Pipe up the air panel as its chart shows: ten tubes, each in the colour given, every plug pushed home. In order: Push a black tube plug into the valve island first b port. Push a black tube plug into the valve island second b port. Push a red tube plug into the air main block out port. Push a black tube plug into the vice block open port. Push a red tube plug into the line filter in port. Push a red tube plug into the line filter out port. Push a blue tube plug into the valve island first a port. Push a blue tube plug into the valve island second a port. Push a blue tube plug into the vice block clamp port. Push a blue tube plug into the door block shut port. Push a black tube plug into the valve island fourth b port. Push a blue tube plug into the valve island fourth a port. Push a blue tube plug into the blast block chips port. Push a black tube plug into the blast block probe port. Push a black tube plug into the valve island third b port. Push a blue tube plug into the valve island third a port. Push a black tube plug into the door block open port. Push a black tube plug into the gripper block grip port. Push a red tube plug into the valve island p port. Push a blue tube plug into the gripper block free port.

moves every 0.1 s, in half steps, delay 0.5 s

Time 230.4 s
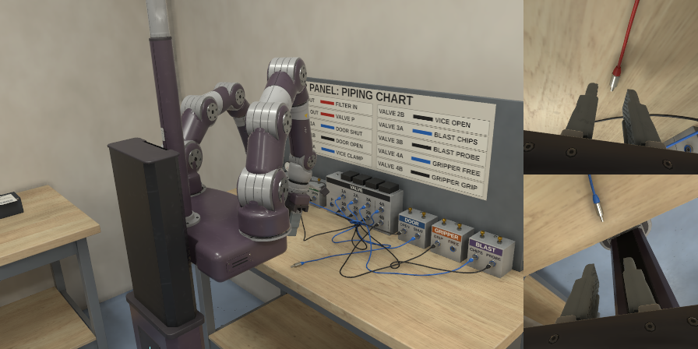C519 R510665588476597490540500408032e513544570 L501684676526594478565500576032e468571657

L507550498
L504532499
L501520498
L499510496
L499504496
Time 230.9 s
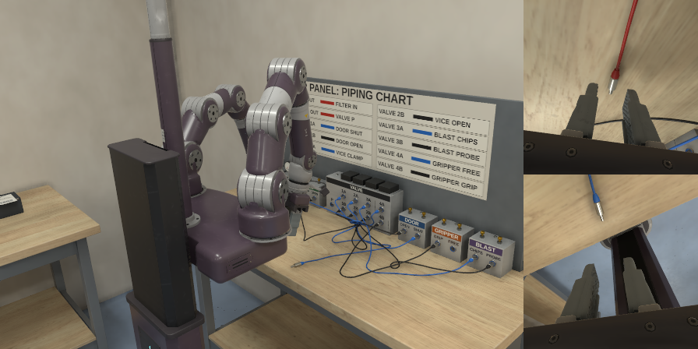C519 R510665588476597490540500408032e513544570 L502688676525594477566500575032e468573658

hold
hold
L499500497500500500468
hold
hold
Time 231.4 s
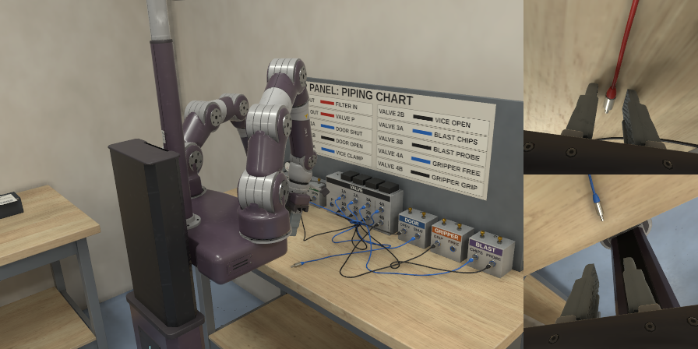C519 R510665588476597490540500408032e512544569 L503695676525594477566500575032e470581660

hold
hold
hold
L502480494
L508458494500496500500
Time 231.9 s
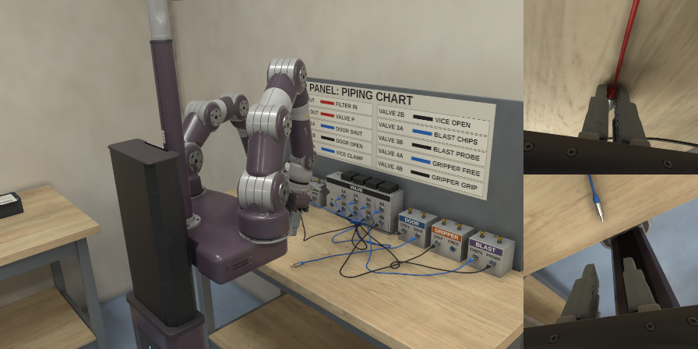C519 R510665588476597490540500408032e512544569 L503695676526594478566499575012e470581660

L521448494500486500500
L534448492500474500500
L554450490500460500500
L568452490500448500500
L575456490500438500500
L575462490500434500500
L574464492501434498500
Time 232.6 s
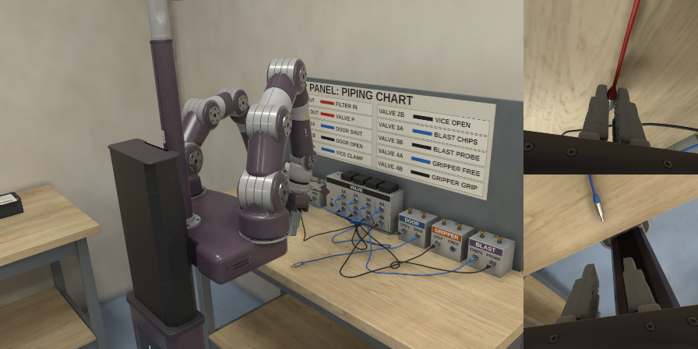C519 R510665588476597490540500408032e512544569 L505688676527594479563499578012e470575657

L571468494501434498500
L571472502501436498500
L568480509501440498500
L562492518500446500500
L553504525500452500500
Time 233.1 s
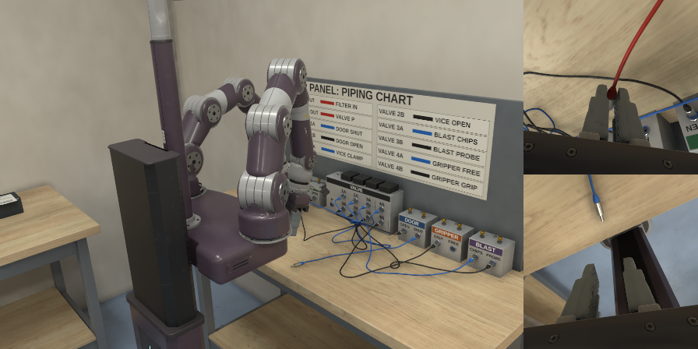C519 R510665588476597490540500408032e512544569 L523676674533594494518500598012e477566647

L543520531501458498500
L533534529503464499500
L520546521503472499500
L510552514501478498500
L504546506
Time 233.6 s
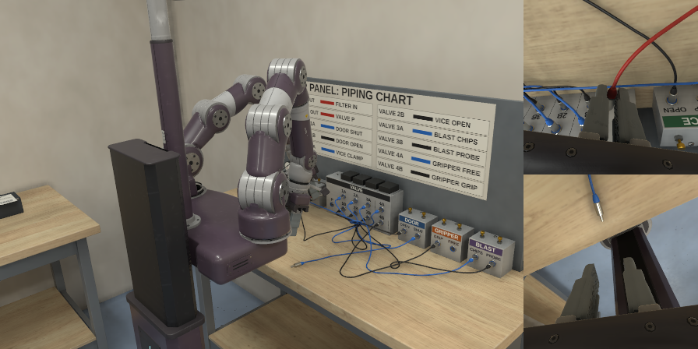C519 R510665588476597490540500408032e512544569 L541671675531594512464500593012e487564641

L497536501500496500500
L496520499
hold
hold
hold
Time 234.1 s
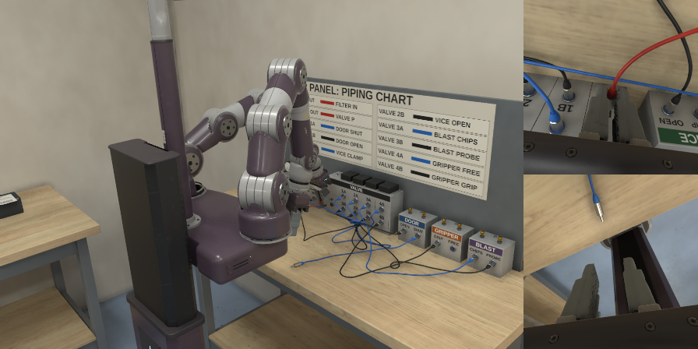C519 R510665588476597490540500408032e512544569 L549681682527594521438500579012e494577642

hold
L497500501
hold
hold
hold
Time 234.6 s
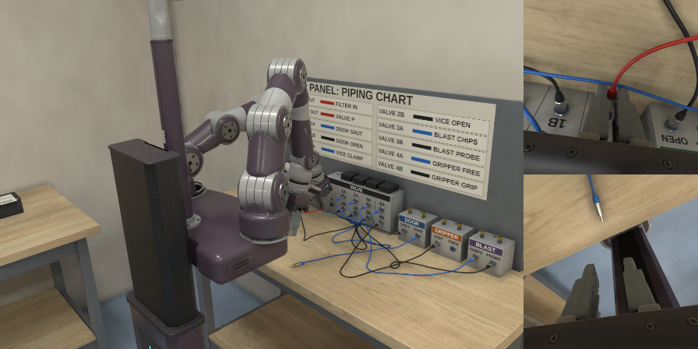C519 R510665588476597490540500408032e512544569 L549686682526594522437500577012e496581642

L501498503499500504500
L504498506496500505500
L508498507
L510500509
L510498509
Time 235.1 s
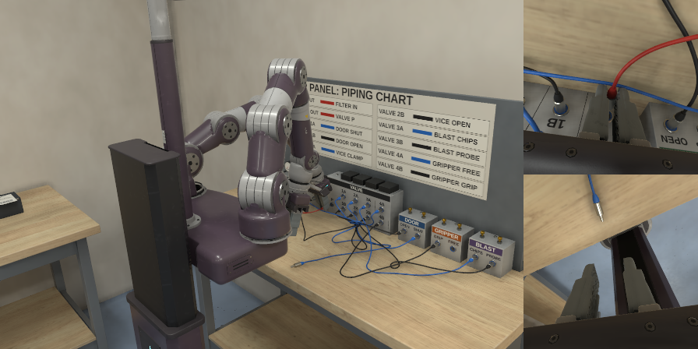C519 R510665588476597490540501408032e512544569 L549686682526594521437500577012e495581643

L510498507
L508498507
hold
hold
L508498509
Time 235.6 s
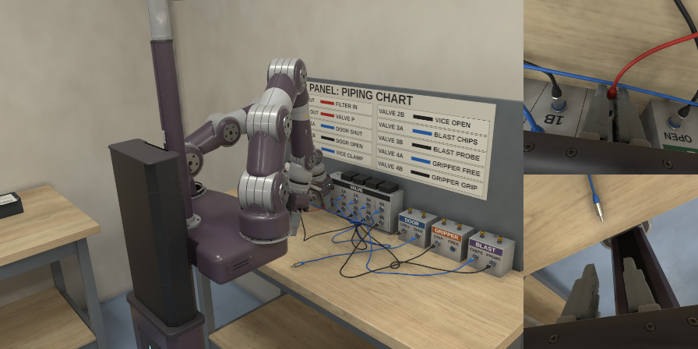C519 R510665588476597490540500408032e512544569 L551686684524595519437500578012e496583643

L513498513503500499500
L516496516503500497500
L520496517506498496500
hold
hold
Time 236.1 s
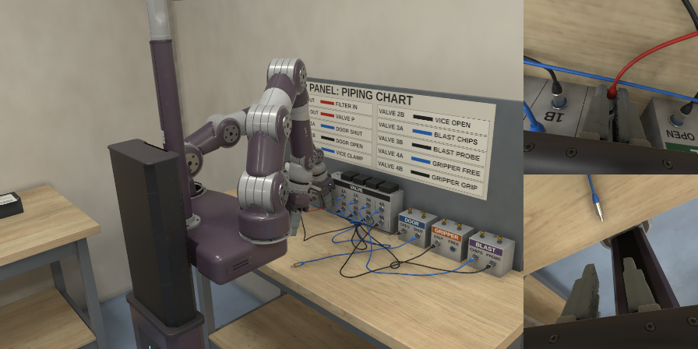C519 R510665588476597490540501408032e512544569 L552686685524595519437500578012e496585644

L506496508501500498500
L501496503
L496496499
L493496496499500502500
hold
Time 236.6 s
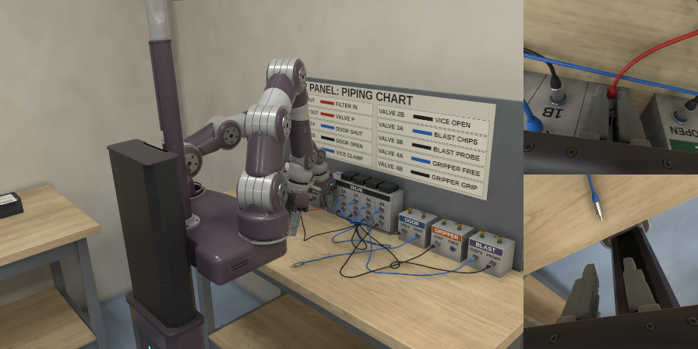C519 R510665588476597490540501408032e512544569 L554686686524595520437500577012e497587644

R497498497501500498500 L493496496
R497498497
R497498497
L497496497500500500500
hold
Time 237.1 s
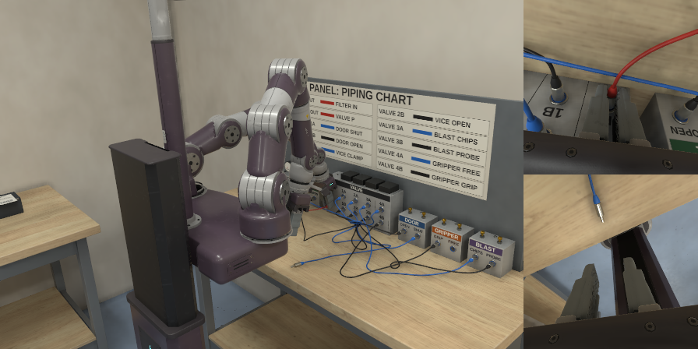C519 R511665588476597490540500408032e512544569 L554686686525595520437500578012e497586644

hold
hold
L499498497
hold
hold
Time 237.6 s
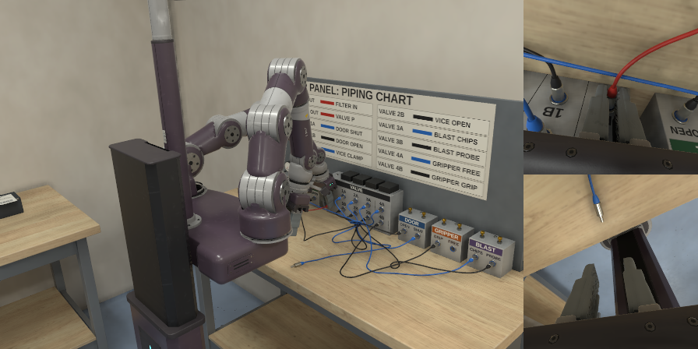C519 R510665588477597490540500408032e512544569 L554686686525595520437500578012e497586644

hold
R502502501 L499498497500500500520
R513522506499500502500
R527546515 L495492496
R539568521499500504500 L485472489499500502500
R545578525499500504500 L471448480
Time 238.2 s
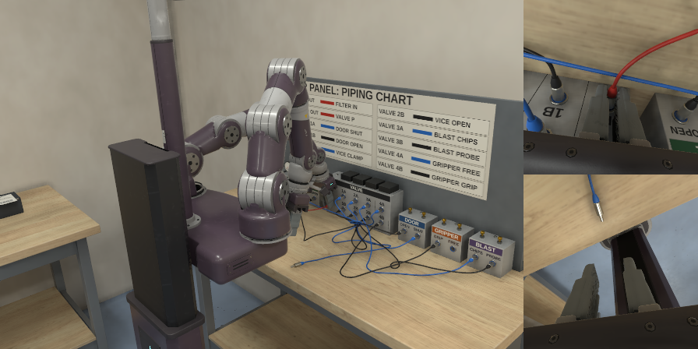C519 R510665588477597490540500408032e512544569 L554686686525595520437500578012e497586644

R538566520 L462434469499498504500
R525544512500500500500 L455432463496498505500
R511522506 L449436456496500505500
L443446454496500505500
L450460459496500505500
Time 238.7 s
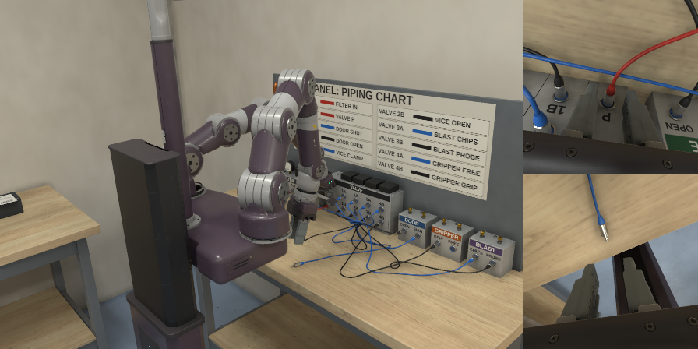C519 R517676592474596489540500408032e518552576 L552682685524595520437500578032e496583643

R501498498 L460474466
L477486480
hold
hold
L499500497
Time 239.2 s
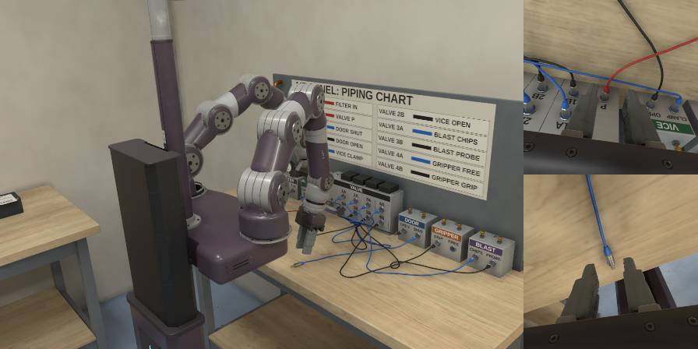C519 R521685594473596488540500408032e525563581 L539667675522596518436500577032e489563638

hold
L497498497
R494508498500498500500
R489526496500494500500
R484538497500492500500
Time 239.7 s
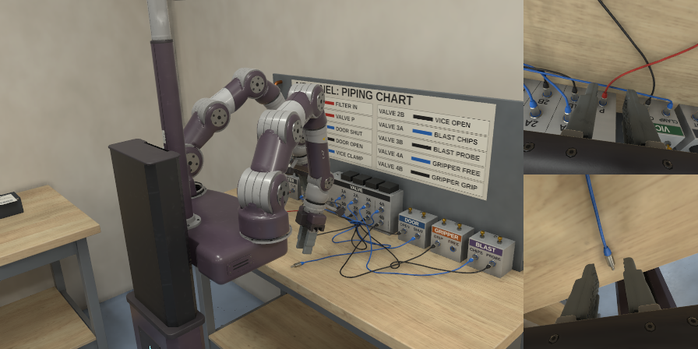C519 R522685594473596488540500408032e525563581 L536665672520596517436500577032e486557635

R484544497500492500500
R487536496
R492524498503498499500
R496516499
R499510497
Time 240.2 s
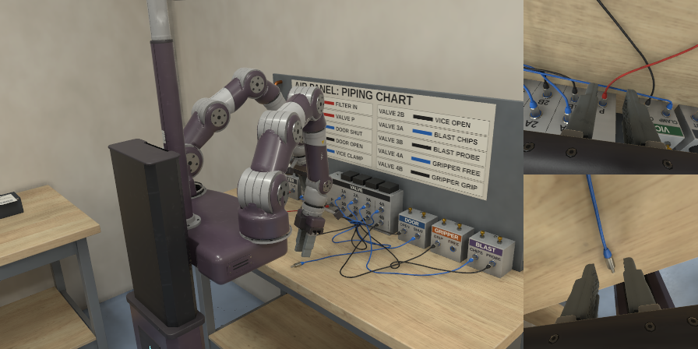C519 R520688594473596487542500409032e525565583 L535665671520596517436500577032e486557635

R499506497500500500500
hold
hold
R498502499500500500468
hold
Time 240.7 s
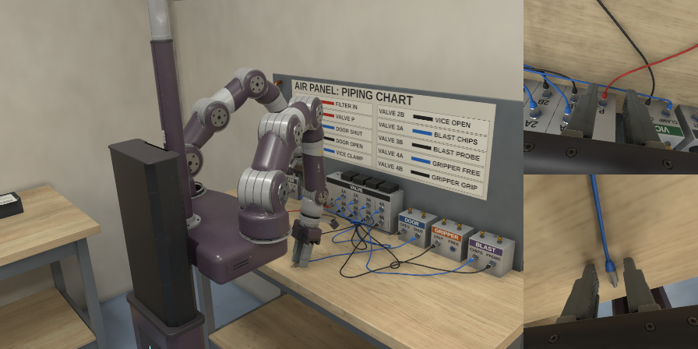C519 R518696594474596487545500411032e524572586 L535665672520596517436500577032e486557635

hold
hold
hold
hold
R502476494500502500500
R509452492500508500500
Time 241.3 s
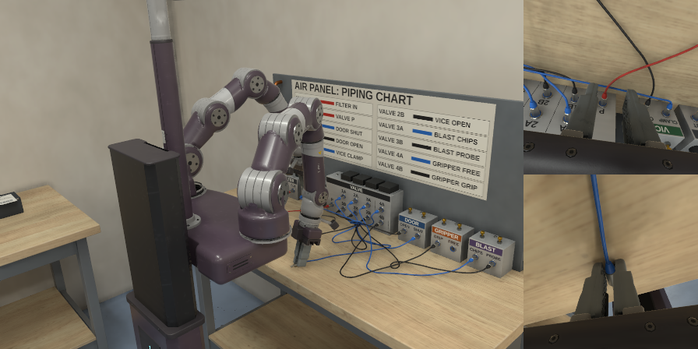C519 R518697594474596487545500411012e524573587 L535665672520596517436500577032e486557635

R528442492500520500500
R548448488499532502500
R573460483499546502500
R590472481498558499500
R597480479498566499500
R594484482500568500500
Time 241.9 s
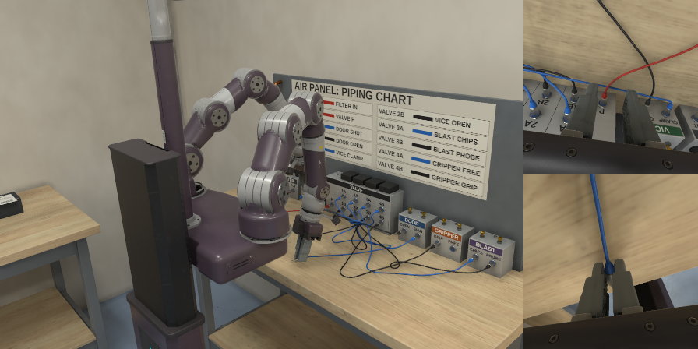C519 R519690593474596489541501409012e524569584 L535665672520596517436500577032e486557635

R587486484501570498500
R585486483499570497500
R583486485498570499500
R583488485500570500500
R581488484500570500500
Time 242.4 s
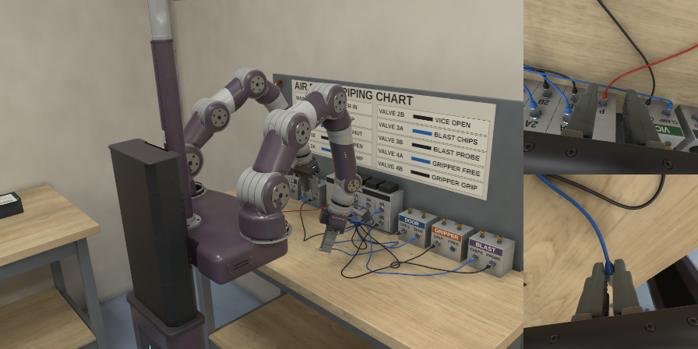C519 R541682589470595502494501400012e537562571 L536665672520596517436500577032e486557635

R580486486501568498500
R578486485501568498500
R579488483500570500500
R579488481498568499500
R584486481498568499500
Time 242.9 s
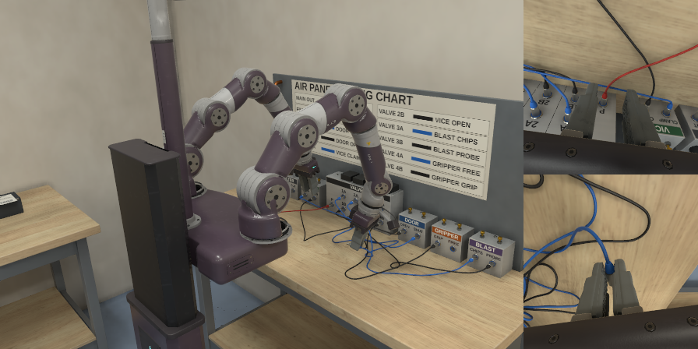C519 R563679585477595520435500424012e547561559 L535665671520596517436500577032e486557635

R584486481501570498500
R585486479501570498500
R589486478501568498500
R592488481500568500500
R595492491500566500500
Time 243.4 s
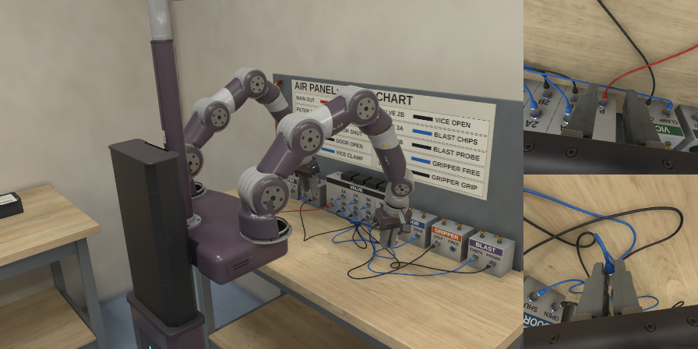C519 R585676580493596529403499477012e552562551 L535665671520596517436499577032e486557635

R594500503498562499500
R584512519499556497500
R567526532501546498500
R545546531501536498500
R525560521501528498500
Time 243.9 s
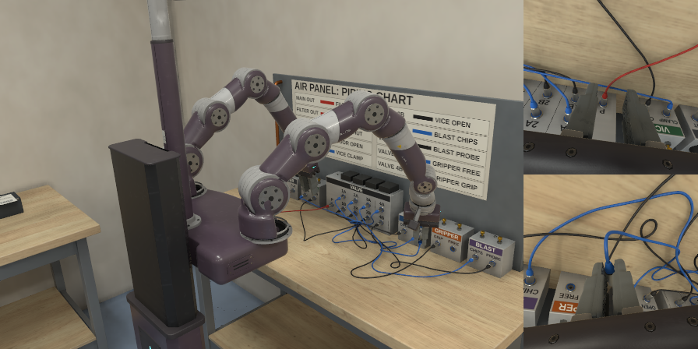C519 R609673575511596527408499540012e557564546 L535664671520596517436499577032e486557635

R511556512501516496500
R501540504
R497522501
hold
hold
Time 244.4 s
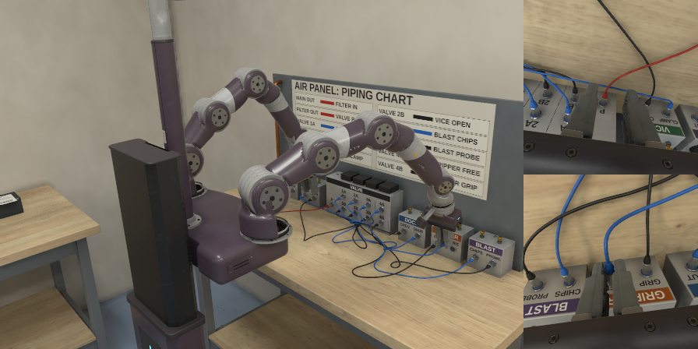C519 R627681580521596520434499575012e564578551 L536665671520596517436499577032e486557635

hold
hold
hold
R495496503
hold
hold
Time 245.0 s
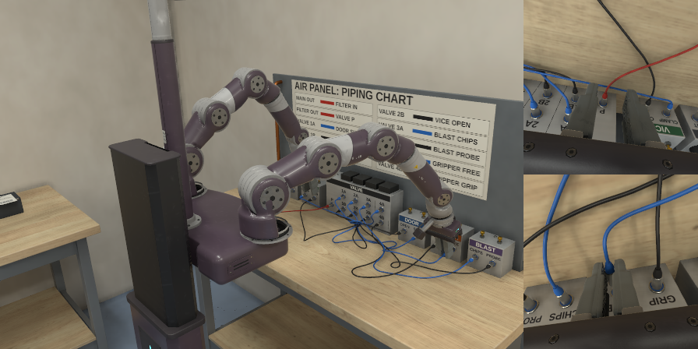C519 R629689581523595519437500578012e566586553 L535665671520596517436499577032e486557635

hold
R501498503497500501500
R506498506
R510498507
R508498509
R508496509501498498500
